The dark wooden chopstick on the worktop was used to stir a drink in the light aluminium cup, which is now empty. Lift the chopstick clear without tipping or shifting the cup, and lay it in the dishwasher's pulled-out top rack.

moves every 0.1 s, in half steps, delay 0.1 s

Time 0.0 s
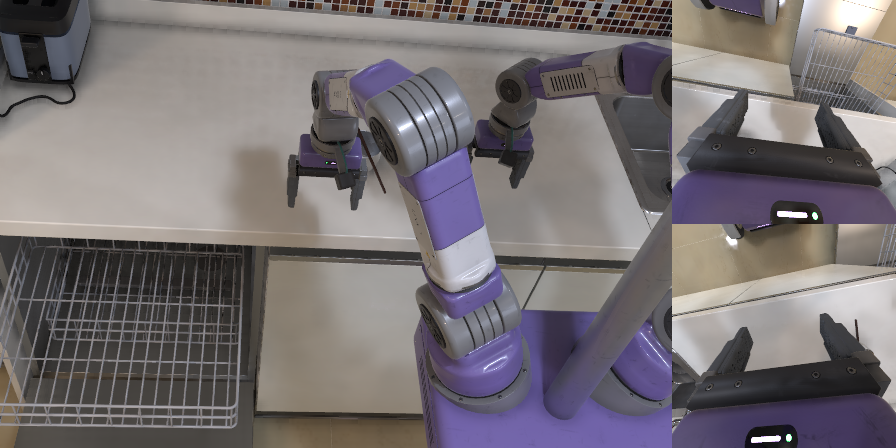C549 R601752502500600500400500495094e641651455 L522739467500600500400500495094e539639407

hold
R500504500 L500504500
R500516500e500516500 L500514500e500516500
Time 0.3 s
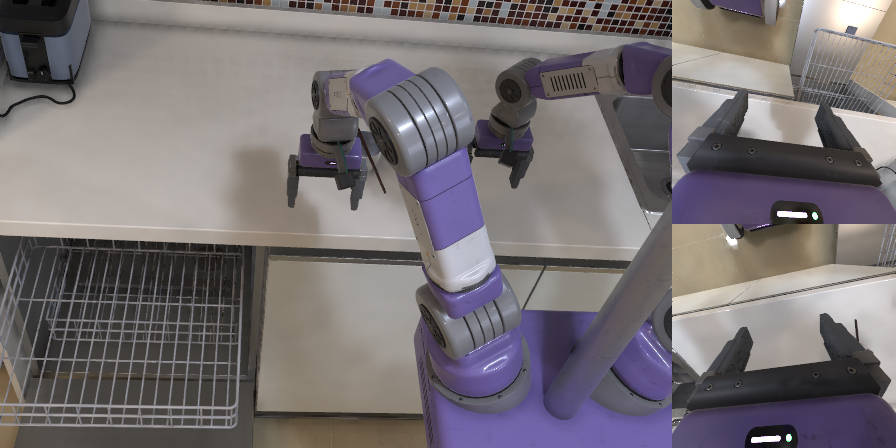C549 R600752502500600500400500495094e641651455 L522739468500600500400500495094e539639408

R500530500e502532499 L500530500e501532497
R500542500e500542500 L500542500e500542500
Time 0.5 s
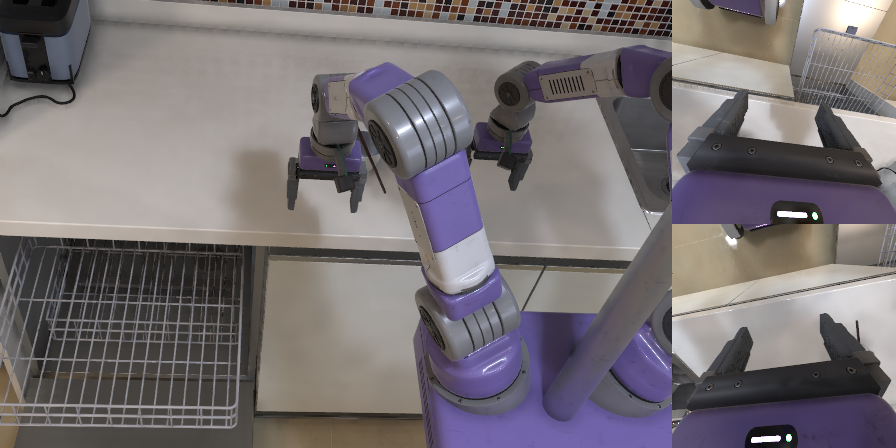C549 R601754502500600500400500495094e641652455 L522741467500600500400500495094e539640408

R500550500e497544504 L500550500e498542505
R500550500e497544504 L500550500e498542505
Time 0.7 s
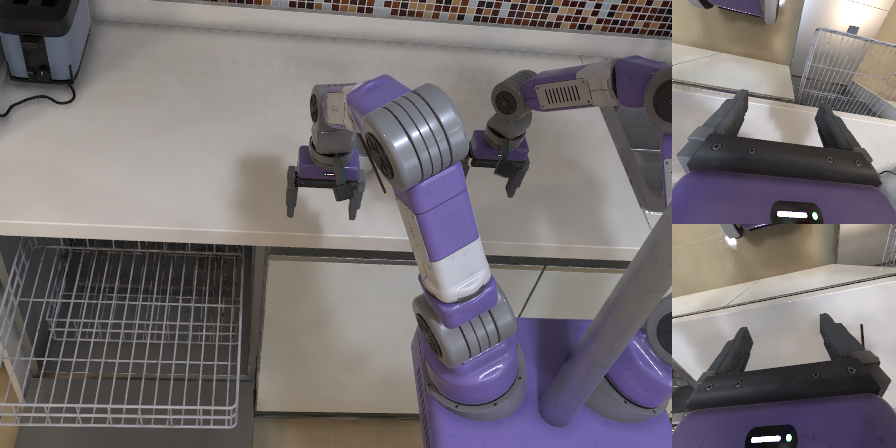C549 R600759502500600500400500495094e641657455 L522746467500600500400500495094e539644408

R500542500e500542500 L500542500e500542500
R500540500e500542500 L500542500e500542500
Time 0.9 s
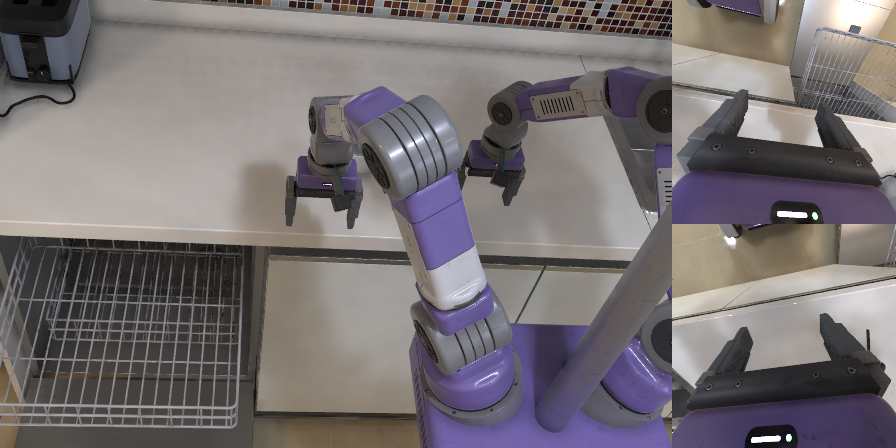C549 R600766502500600500400500495094e641664455 L522753468500600500400500495094e539651408

R500542500e500542500 L500542500e498542501
R500540500e500540500 L500540500e500540500
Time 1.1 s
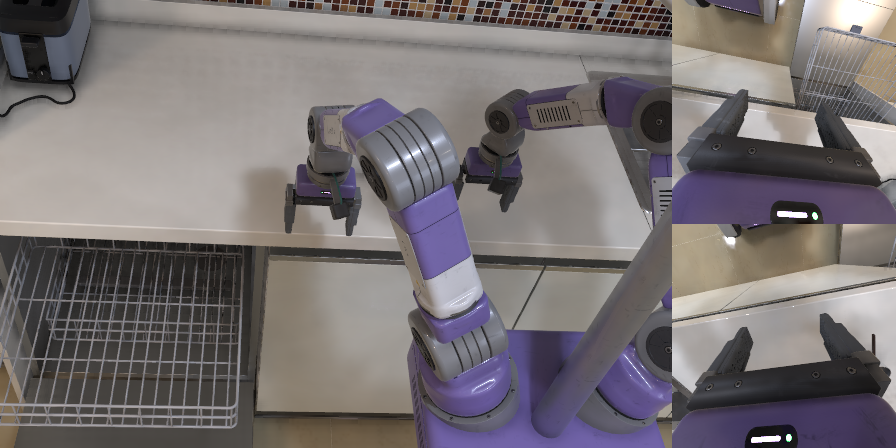C549 R600771501500600500400500495094e641669455 L522758468500600500400500495094e539656408

R500538500e500538500 L500538500e502540499
R500540500e500540500 L500540500e500540500
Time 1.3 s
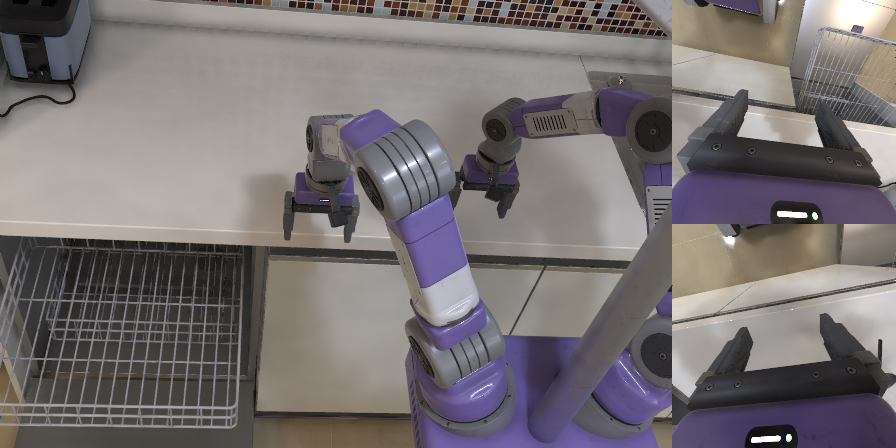C549 R600775502500600500400500495094e641673455 L522762468500600500400500495094e539660408

R500540500e500540500 L500540500e500540500
R500530500e503536496 L500532500e502538495
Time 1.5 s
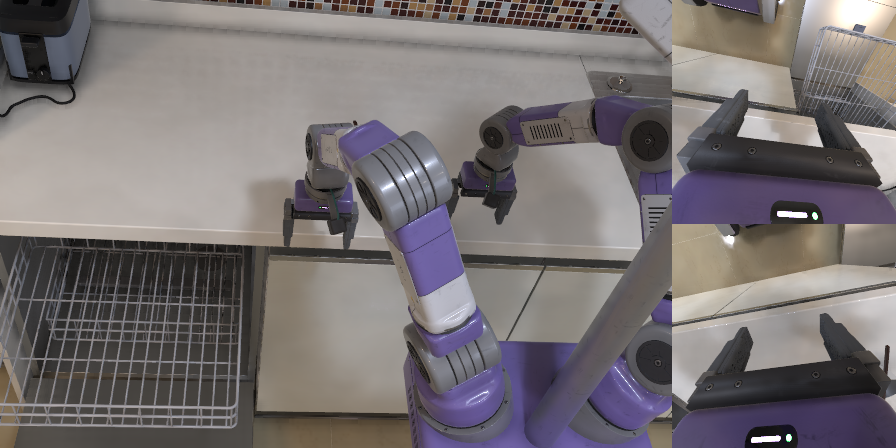C549 R600779501500600500400500495094e641676455 L522766467500600500400500495094e539663408

R500516500e504526494 L500516500e503528492
hold
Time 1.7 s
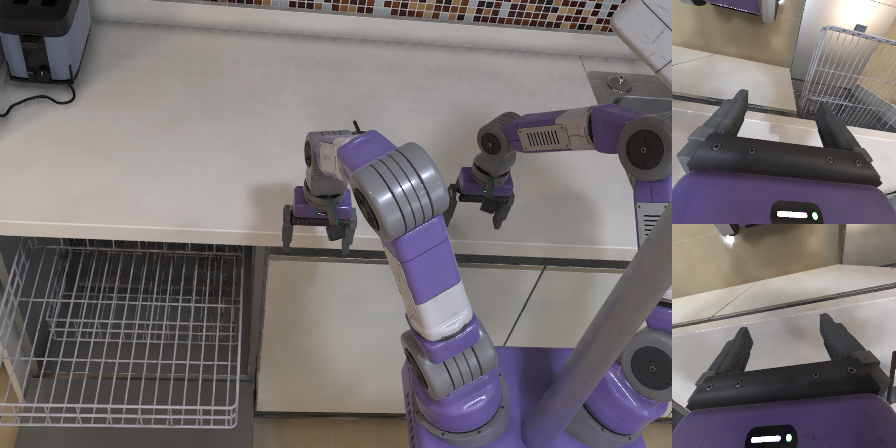C549 R600782502500600500400500495094e641681455 L522769468500600500400500495094e539668407

hold
hold
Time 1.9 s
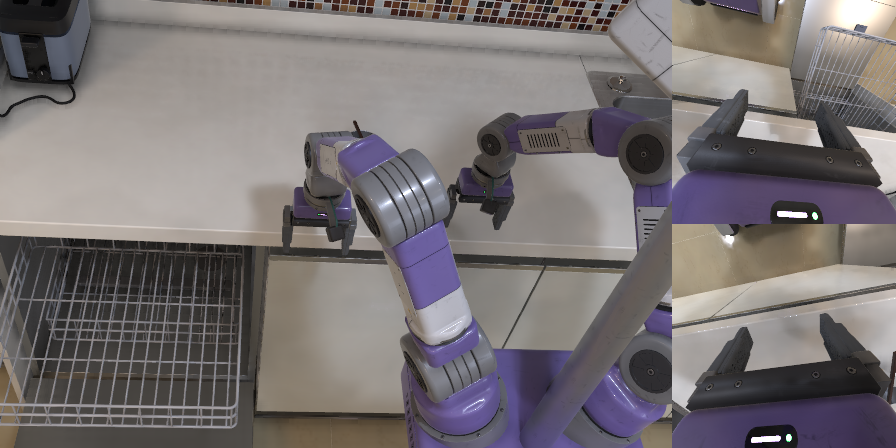C549 R600781502500600500400500495094e641681454 L522768467500600500400500495094e539669407

hold
hold
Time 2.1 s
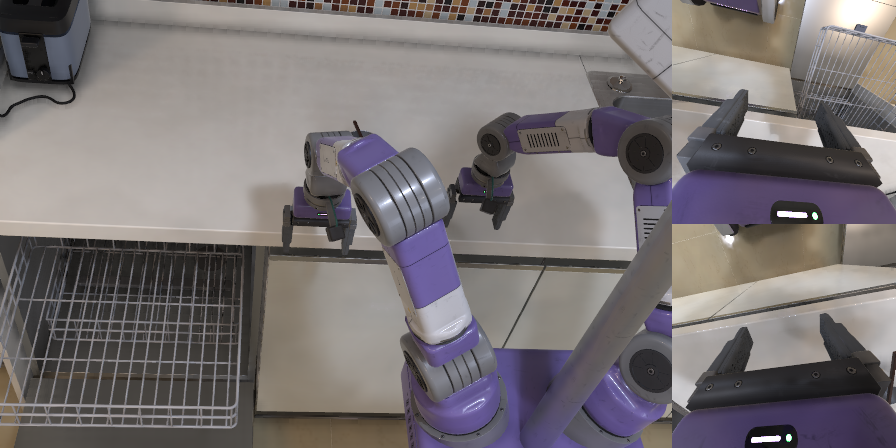C549 R600782502500600500400500495094e641681455 L522769468500600500400500495094e539668407

L506500517503498501500
L513498538507498501500
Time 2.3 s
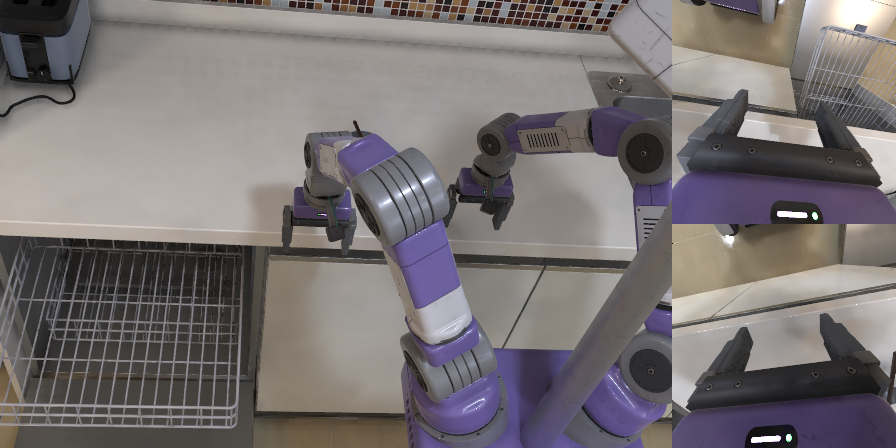C549 R600782501500600500400500495094e641681455 L522769468500600500400500495094e539669407

L524496564511496499500
L528494584513494500500
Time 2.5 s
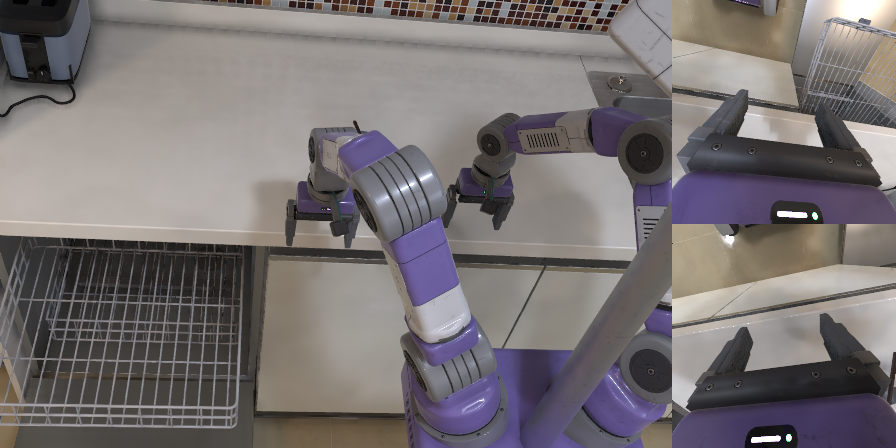C549 R600782501500600500400500495094e641681455 L525768476500600505400500493094e538669411

L533492597516492501500
L536490605519492502500
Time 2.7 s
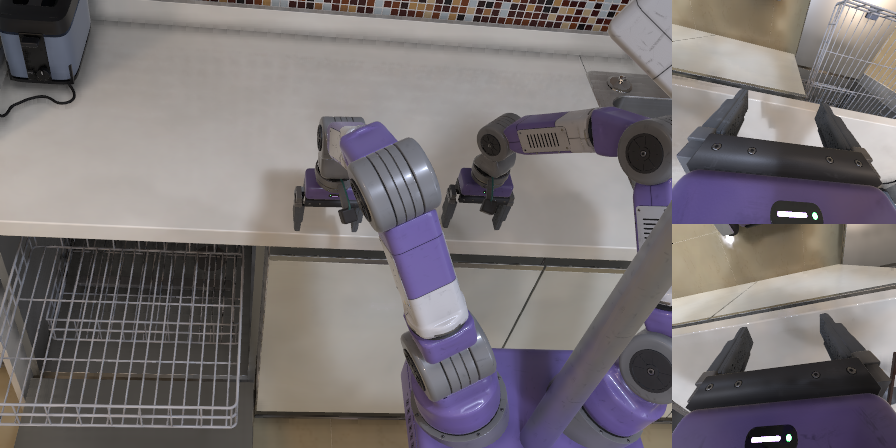C549 R600782501500600500400500495094e641681455 L528767486499599510400500490094e538670416

L536490605521492501500
L536492605521492501460
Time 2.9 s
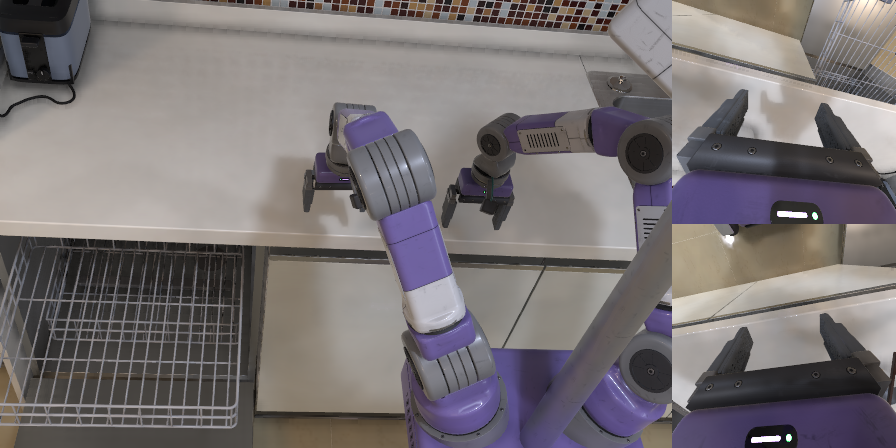C549 R600782502500600500400500495094e641681455 L531766495498599515401500488094e538671419

L536492605519492502460
L534490605520494504460
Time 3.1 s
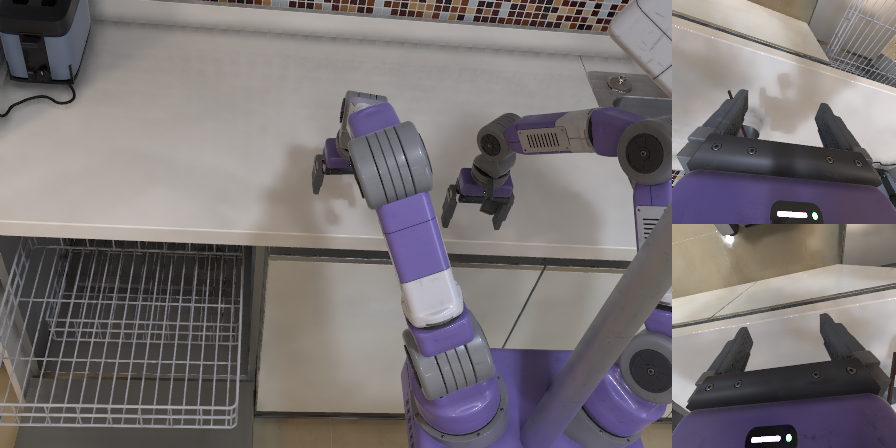C549 R600782501500600500400500495094e641681455 L535765507497597523401500485094e538673425

L534492605520494504500
L534494605519492502500
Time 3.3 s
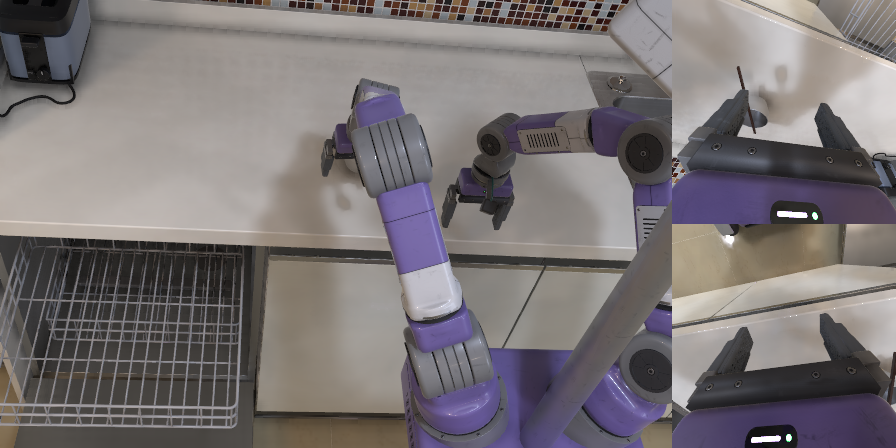C549 R600782502500600500400500495094e641681455 L539764518495595529402500483086e539675432

L532500605519492502460
L532506605520492504462
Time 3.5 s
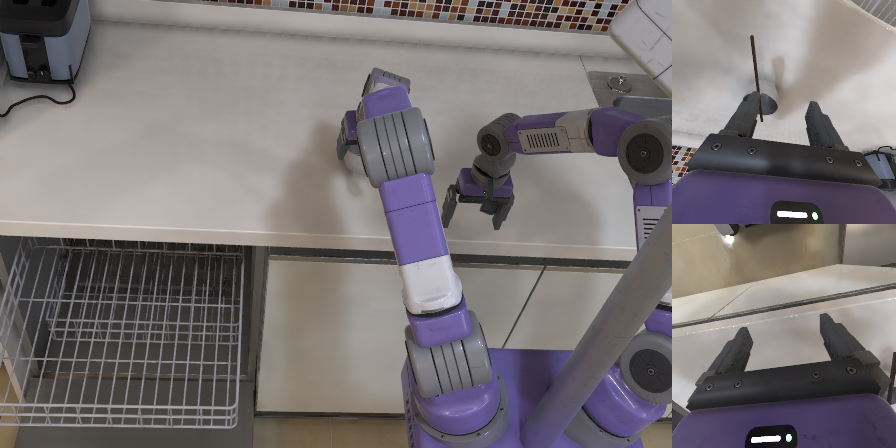C549 R600782501500600500400500495094e641681455 L543764530493593535402500479057e541678439

L526516596518492505500
L520526585516494506500
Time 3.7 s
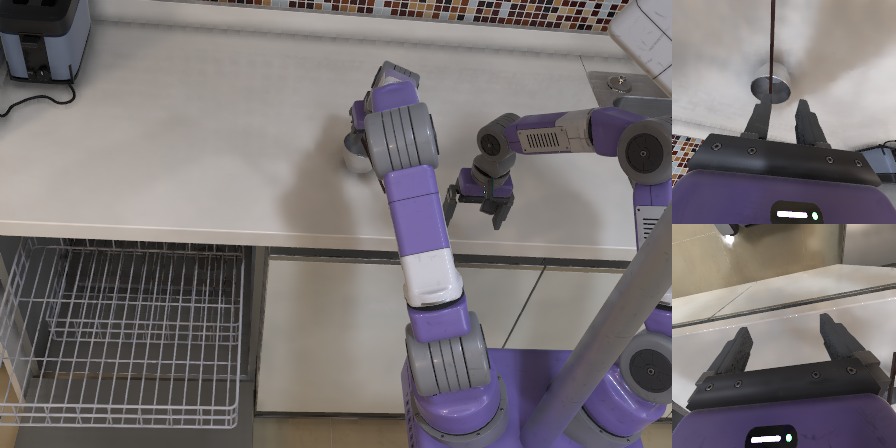C549 R600782502500600500400500495094e641681455 L547766544490590542403500476026e546684450

L511526561513496505500
L504522538510496502500
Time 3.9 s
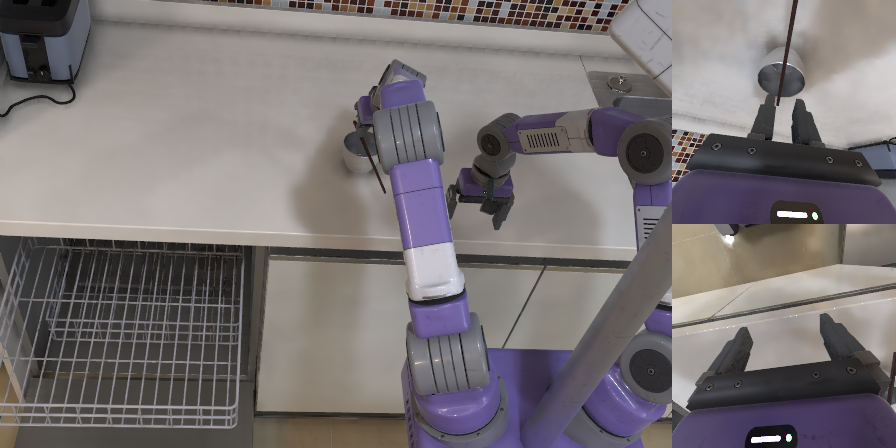C549 R600782502500600500400500495094e641681455 L548768550488588546403500475026e548686454

L501512515
hold
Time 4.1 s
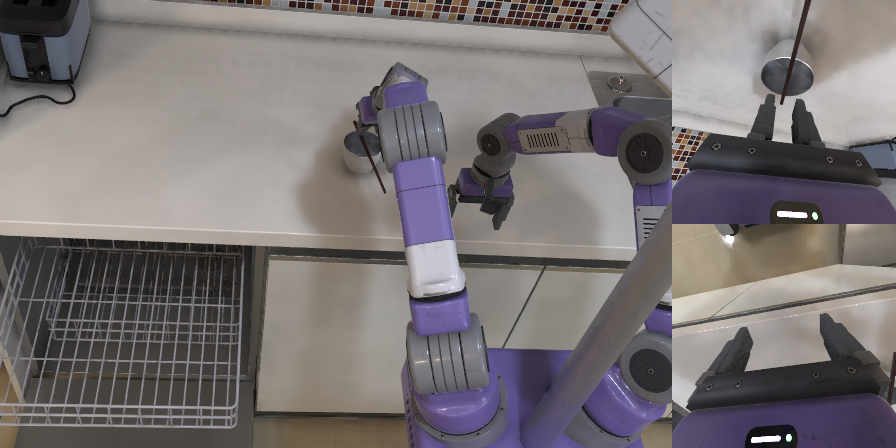C549 R600782502500600500400500495094e641681455 L549770553487587548404500473026e550688457

L498500501
L498500501
L498504501
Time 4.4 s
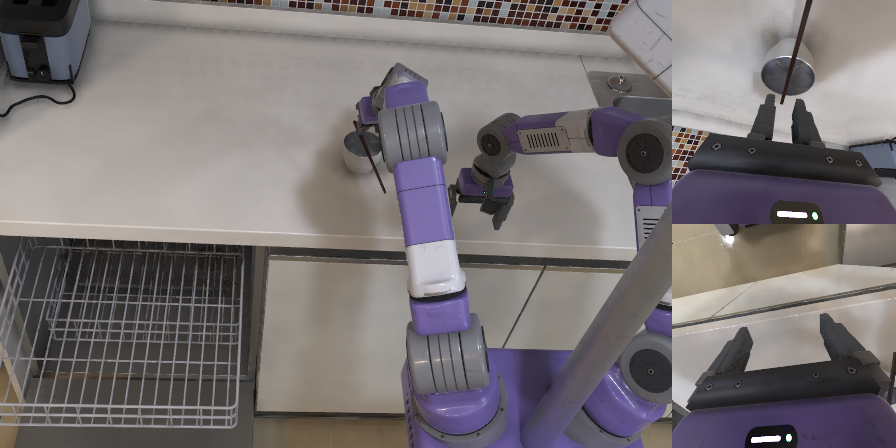C549 R600782502500600500400500495094e641681455 L549770554487587548404500473026e550688457

L495516504
L494530510
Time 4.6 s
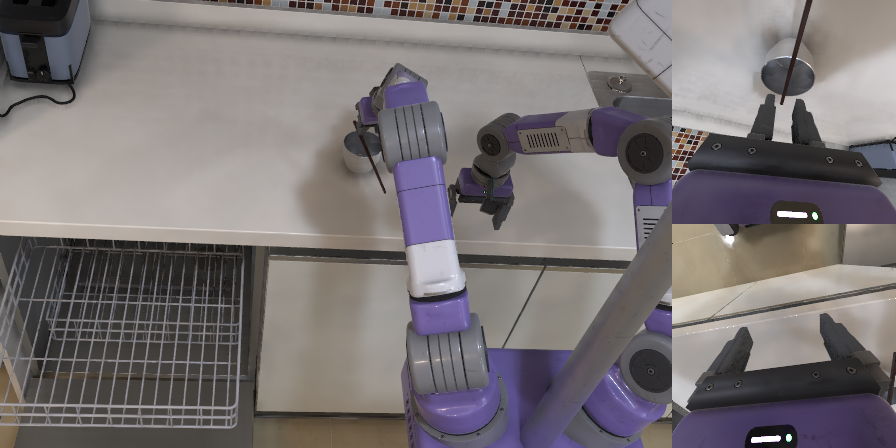C549 R600782501500600500400500495094e641681455 L548772554487587548404500473026e550689458

L493540514
L493540514500498500500
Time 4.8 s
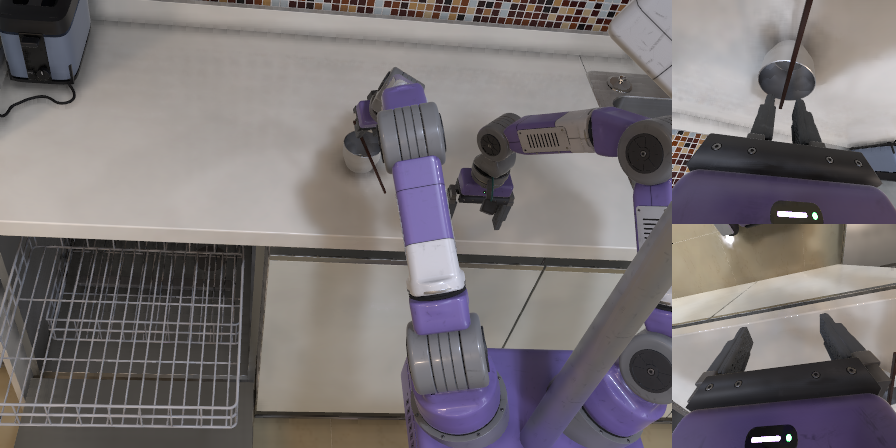C549 R600782502500600500400500495094e641681455 L548776555487587548404500473026e550692460

L496530511
L499520507
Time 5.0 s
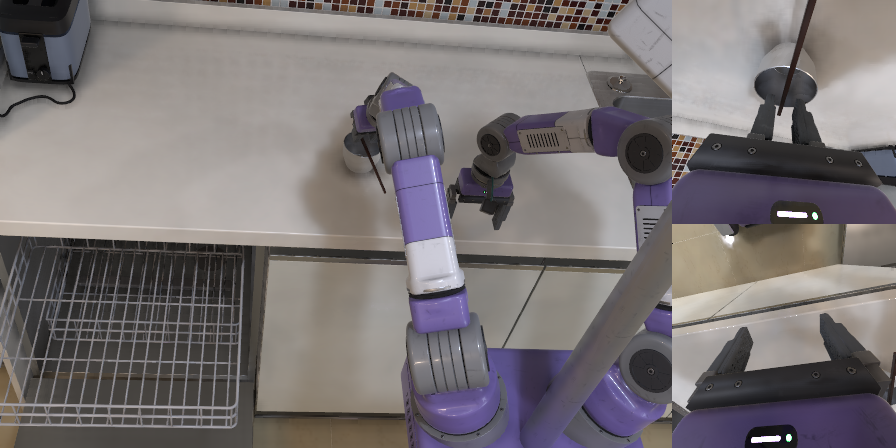C549 R600782502500600500400500495094e641681455 L547780557486587548404500472026e551694462

L497510504
L498504501
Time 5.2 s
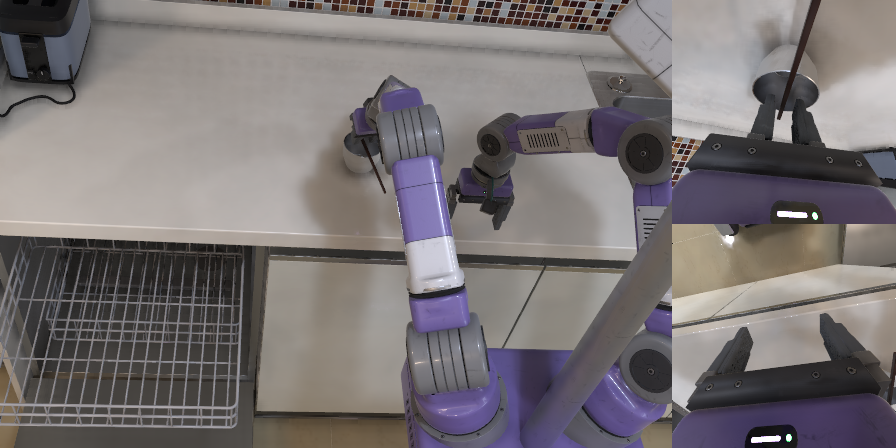C549 R600782501500600500400500495094e641681455 L547781557486587548404500472026e551695463

hold
L502500499500500500480
hold
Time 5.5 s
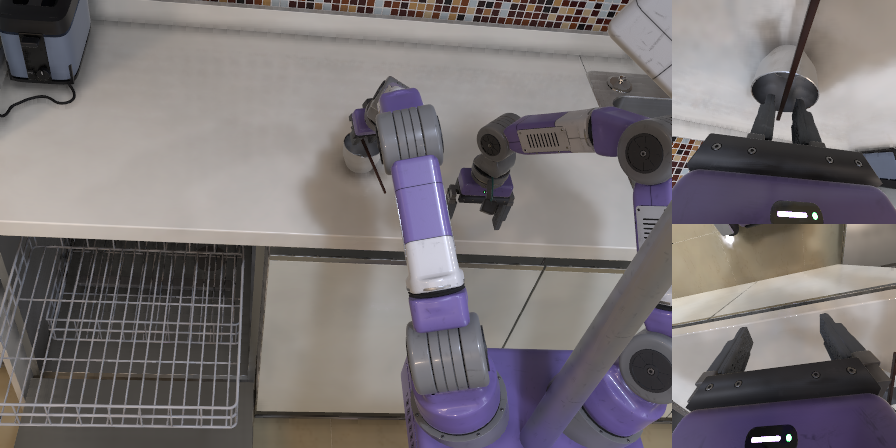C549 R600782502500600500400500495094e641681455 L547781557486587548404500472026e551695463

hold
hold
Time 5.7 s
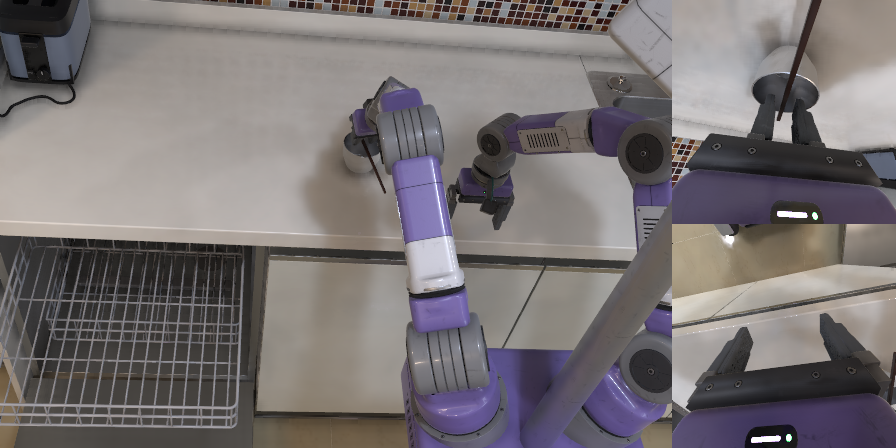C549 R600782502500600500400500495094e641681455 L547781557486587548404500472014e551695463

hold
hold
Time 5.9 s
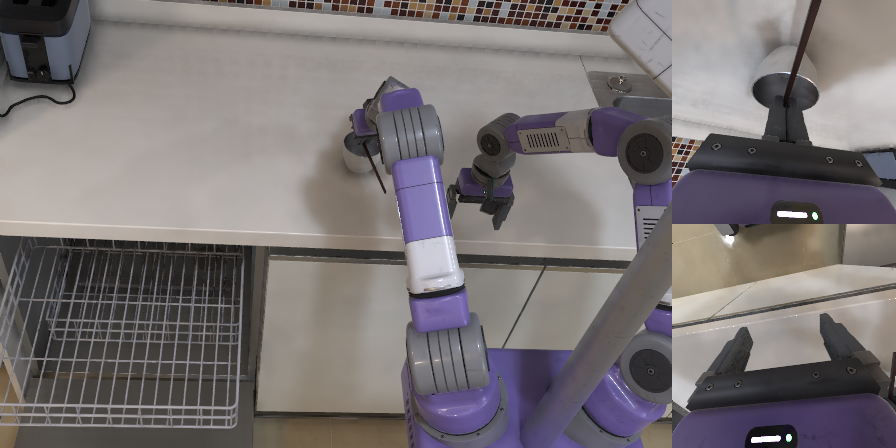C549 R600782502500600500400500495094e641681455 L547781557486587548404500472006e551695463

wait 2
L500488500
L498474501
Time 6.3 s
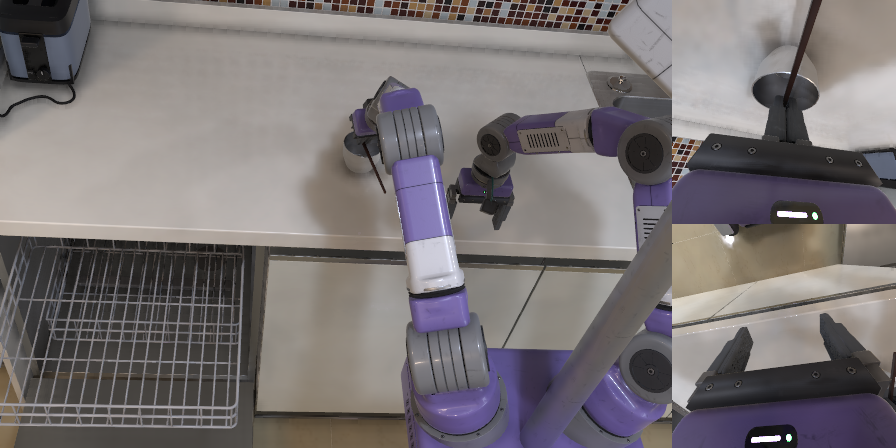C549 R600782502500600500400500495094e641681455 L547781557486587548404500472006e551695463

L496458497
L491450491
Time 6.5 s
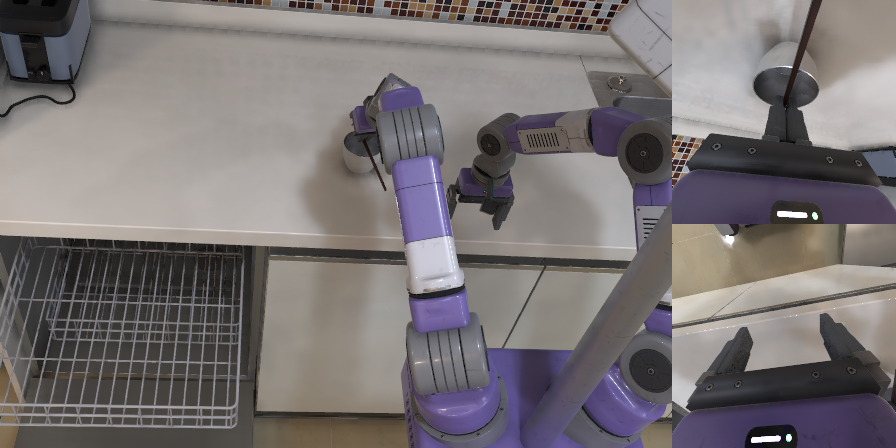C549 R600782502500600500400500495094e641681455 L547777557486587548404500472006e550693461

L487456486
L484470485
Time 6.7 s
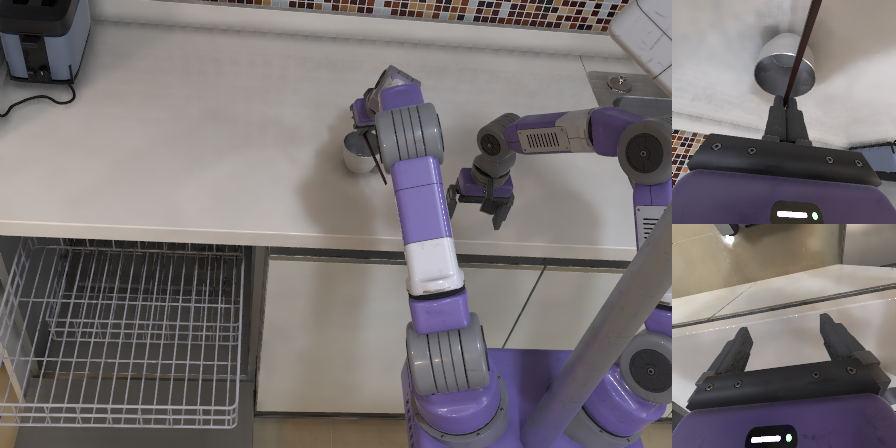C549 R600782502500600500400500495094e641681455 L546771556486587548404500472006e549690458

L489484492
L495494498
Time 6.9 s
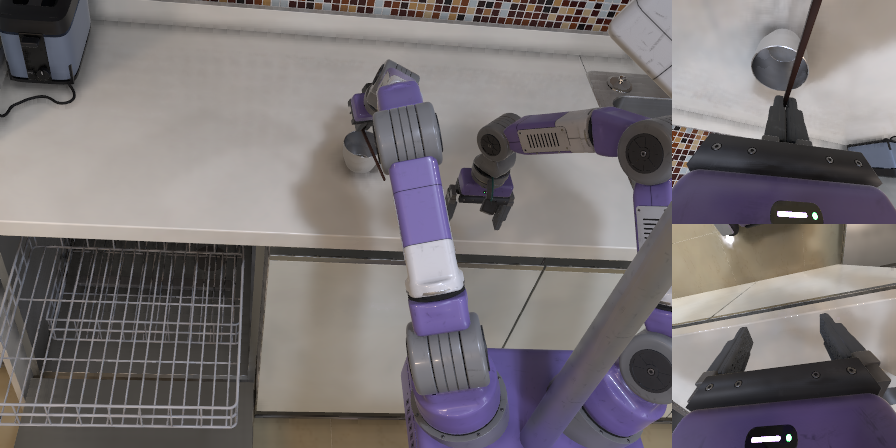C549 R600782501500600500400500495094e641681455 L544769554486587548404500472006e548689457

hold
hold
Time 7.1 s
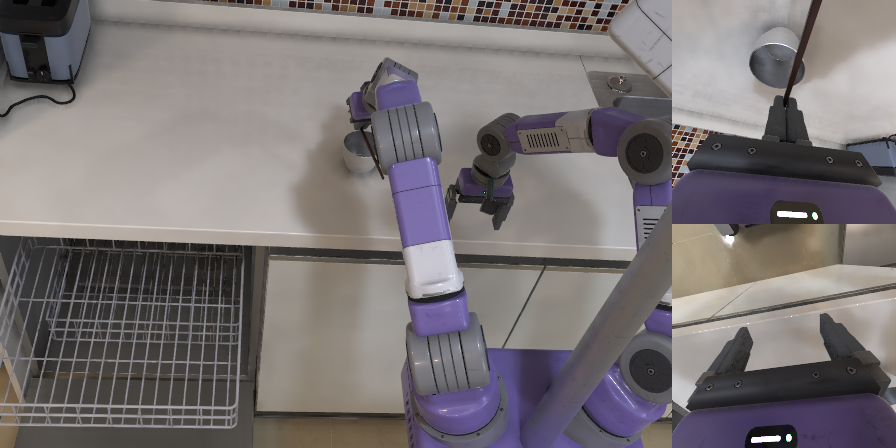C549 R600782502500600500400500495094e641681455 L544768554486587548404500472006e548689457

L486500489500498500500
L470500479500494500500
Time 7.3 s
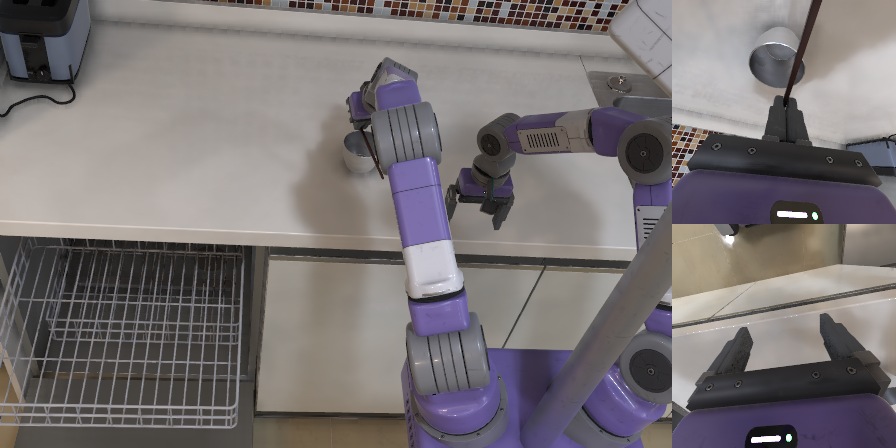C549 R600782502500600500400500495094e641681455 L544768554486587548404500472006e548689457

L446500466500490500500
L429500454500486500500
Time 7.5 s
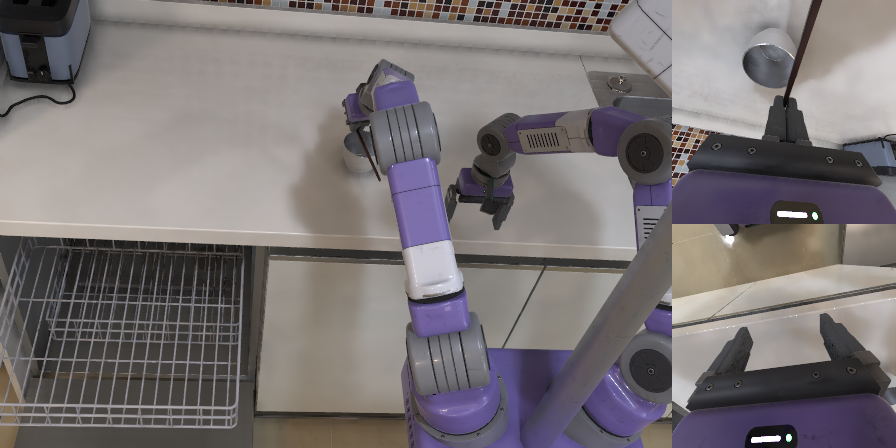C549 R601782502500600500400500495094e641681455 L540768552485587548405500470006e547688455

L419500445500482500500
L413500442498480501500e469482462
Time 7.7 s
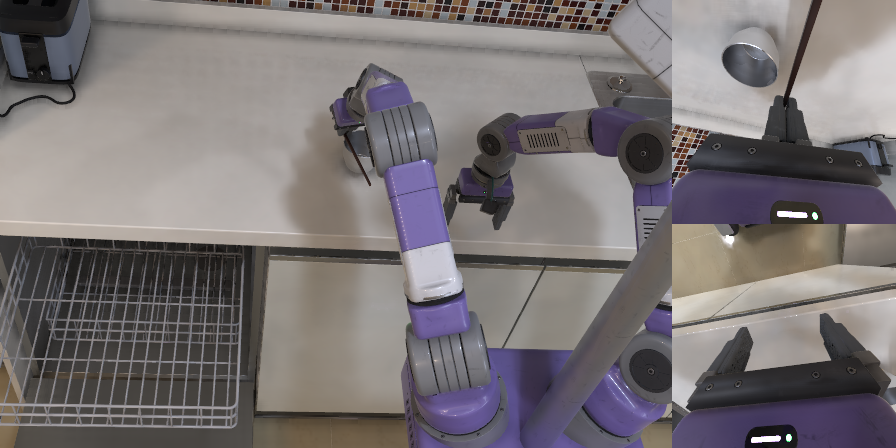C549 R600782502500600500400500495094e641681455 L531768545482587547407500464006e543684450

L410500441498478501500
L410500441500478500500
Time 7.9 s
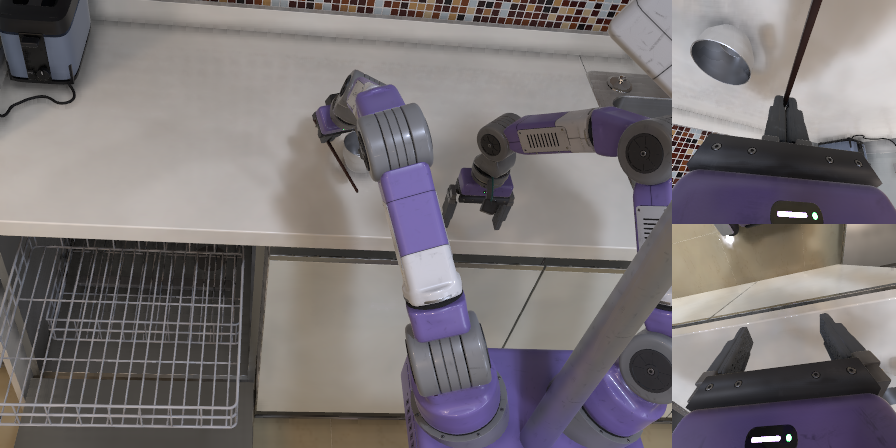C549 R601782502500600500400500495094e641681455 L521768539478587545410500456006e540683445

L412500440500478500500
L410500441500476500500
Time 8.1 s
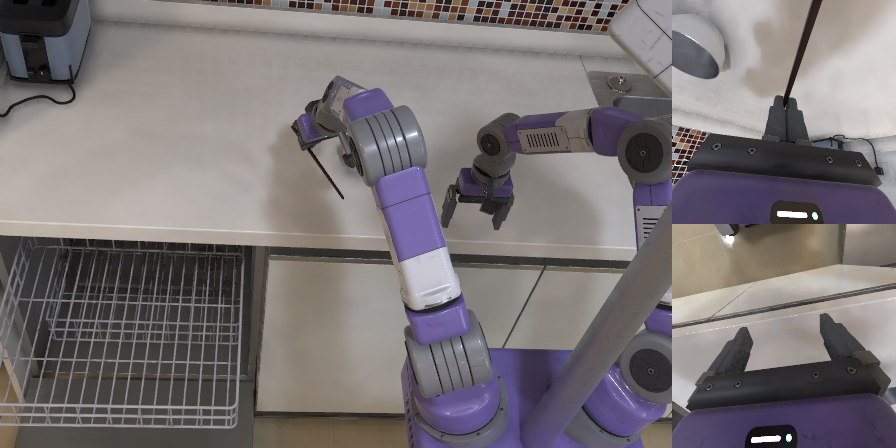C549 R600782502500600500400500495094e641681455 L513768534475587543413500451006e539682443

L410500441500476500500
L410502441500476500500
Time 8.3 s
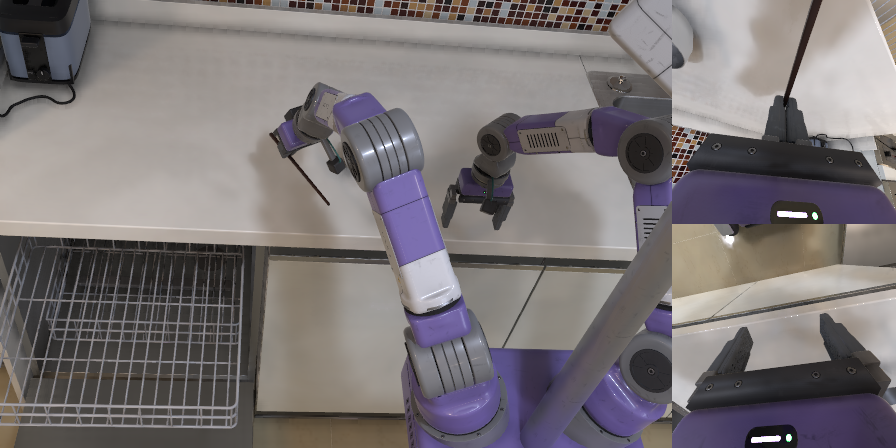C549 R601782501500600500400500495094e641681455 L503768527471587541418500443006e536681440

L409504439500474500500
L411504438500474500500
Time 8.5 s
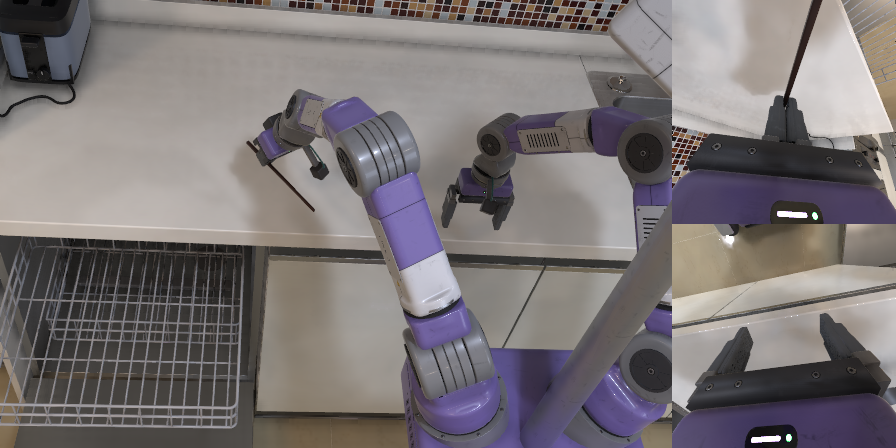C549 R600782502500600500400500495094e641681455 L493769520468587538423500436006e534680437

L414508439498474501500
L414512439498474501500
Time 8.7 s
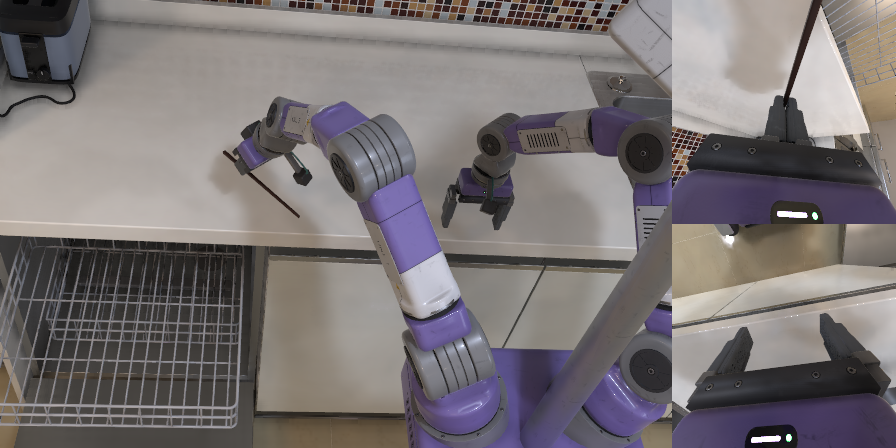C549 R600782501500600500400500495094e641681455 L481769512463587534432500427006e531680434

L416520438500474500500
L415524436500474500500
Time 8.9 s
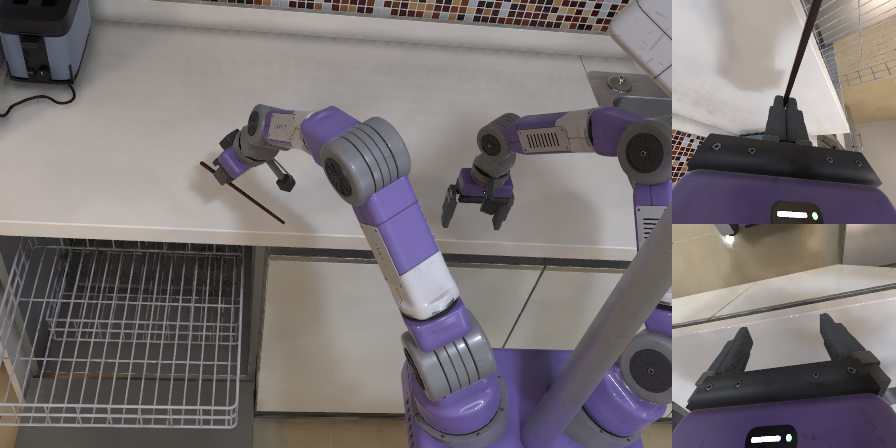C549 R600782502500600500400500495094e641681455 L474770507461587531438500422006e530681434

L419530436500474500500
L424538437501474502500
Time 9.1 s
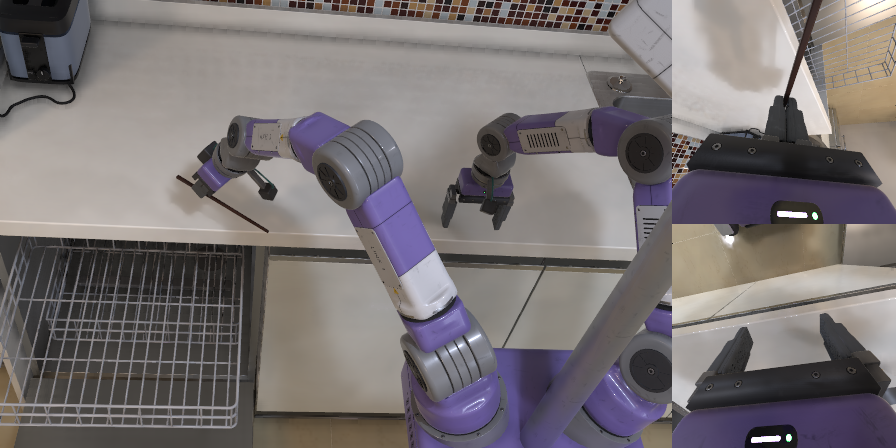C549 R600782501500600500400500495094e641681455 L462774498457587526448500414006e526683433

L429548438501474502500
L434558440500474500500
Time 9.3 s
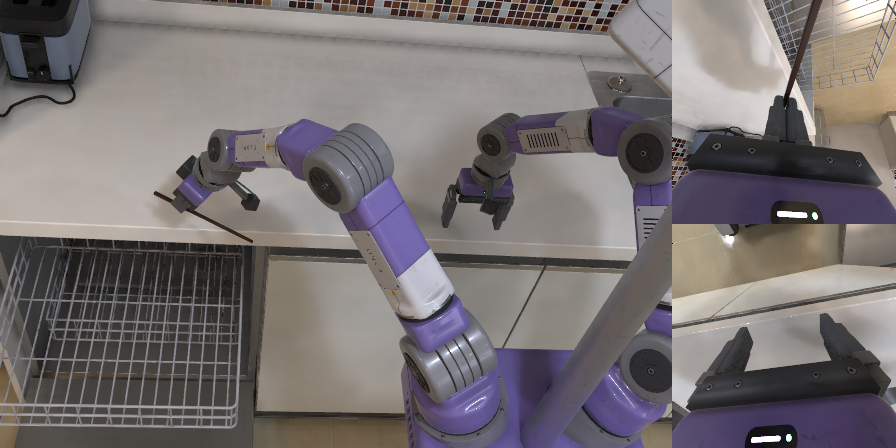C549 R600782502500600500400500495094e641681455 L454779491455587521457500410006e524686435

L443568445500476500500
L453578447500476500500
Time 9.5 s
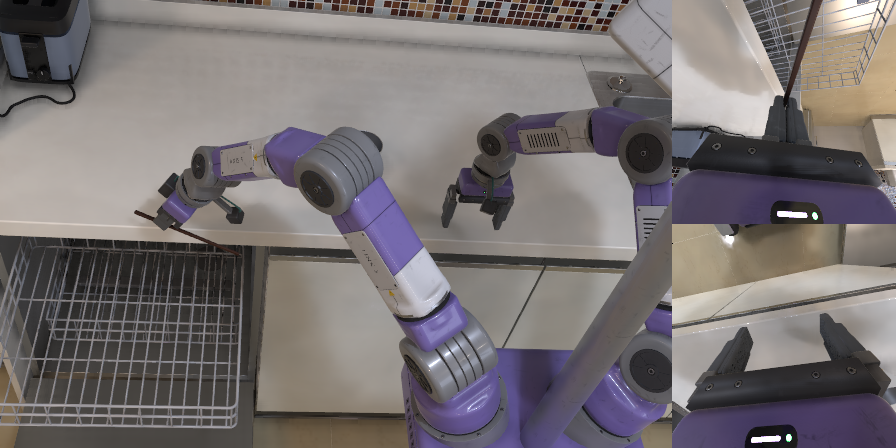C549 R600782502500600500400500495094e641681455 L447785484453587517466500406006e520691437

L466586452500476500500
L478592457500476500500
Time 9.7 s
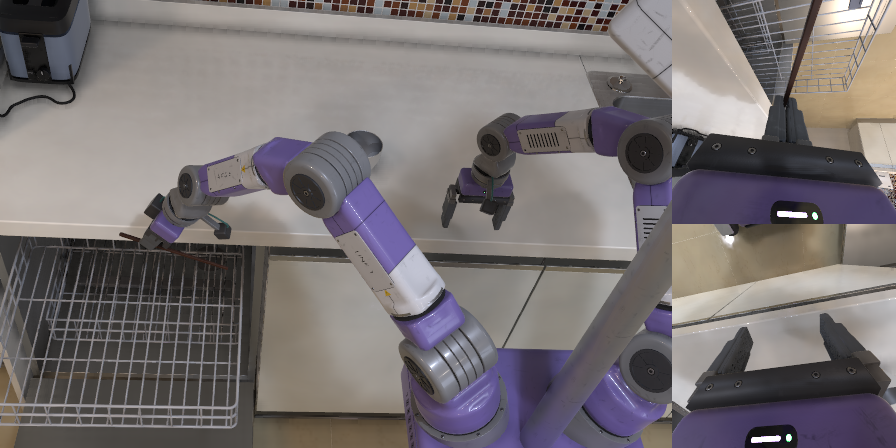C549 R600782501500600500400500495094e641681455 L443795478452587512475500403006e517696440

L484596461501478502500
L487598464501478502500
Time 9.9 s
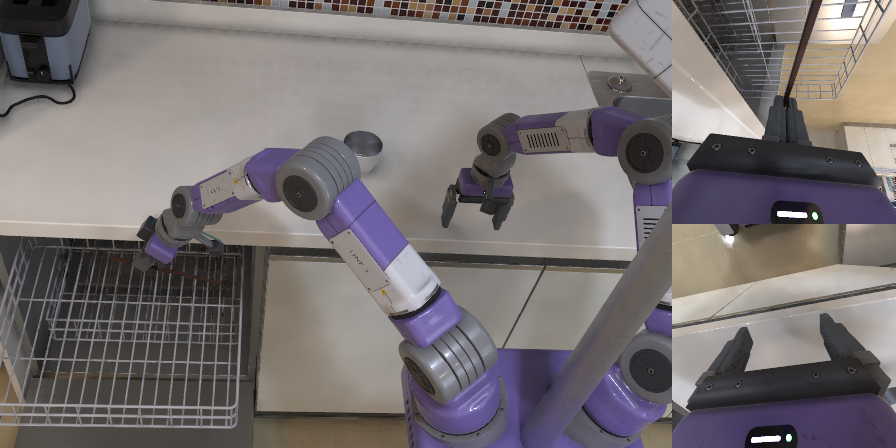C549 R600782501500600500400500495094e641681455 L440805474451587508484500401006e516703445

L489598468500480500500
L489598468500480500500
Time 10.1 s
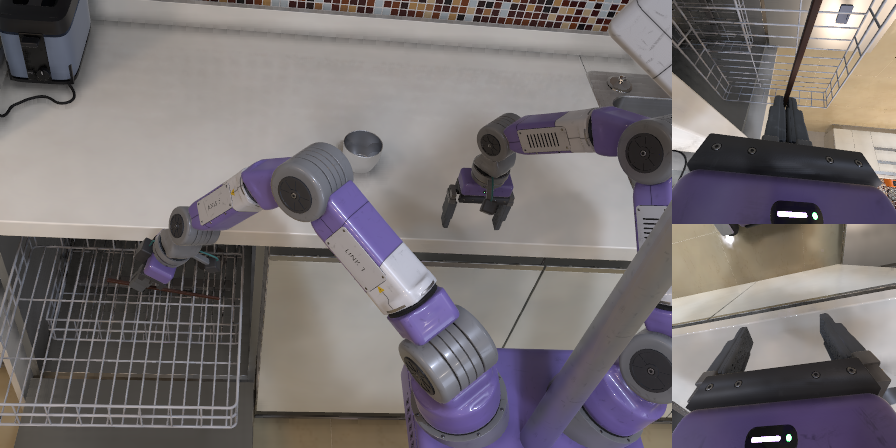C549 R600782502500600500400500495094e641681455 L439813471450587505490500400006e515707448

L490598469500482500500
L491600471498484501500
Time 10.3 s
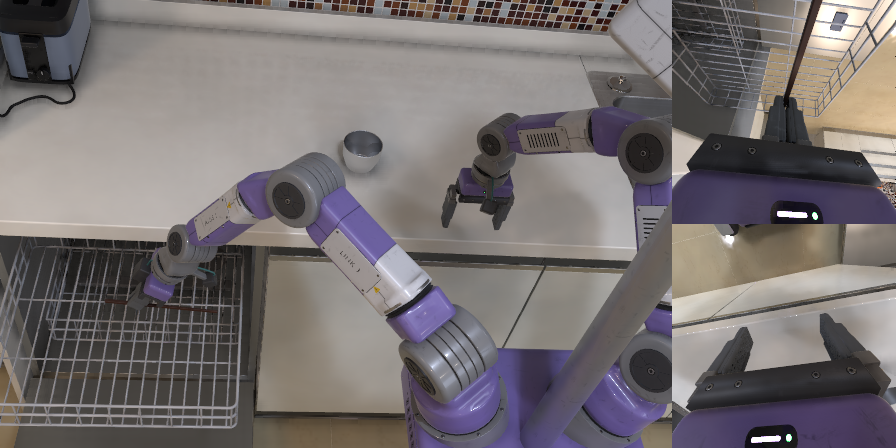C549 R600782502500600500400500495094e641681455 L438824467450587501498500400006e513716451

L492602477500490500500
L492600479
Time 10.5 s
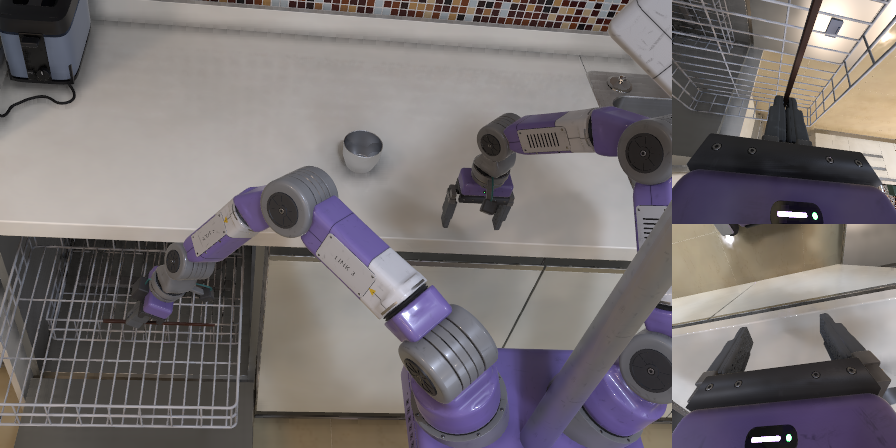C549 R600782501500600500400500495094e641681455 L437836464450587498504500400006e512726454

L493592481
L495584485
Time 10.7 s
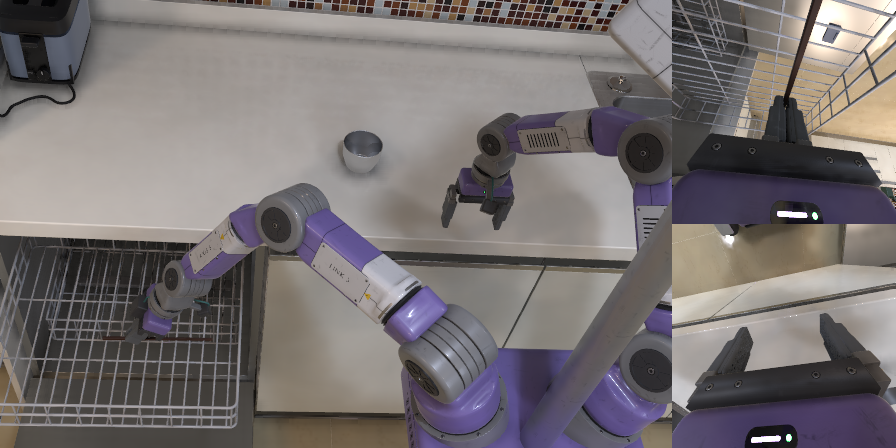C549 R600782502500600500400500495094e641681455 L436847462450587497506500400006e510736454

L498564490
L499540494
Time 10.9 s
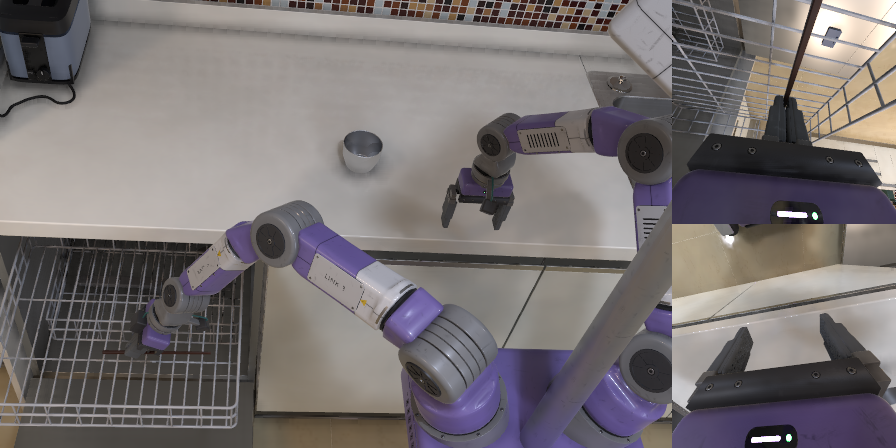C549 R600782502500600500400500495094e641681455 L435856460450587497506500400006e509745453

L499518498
hold
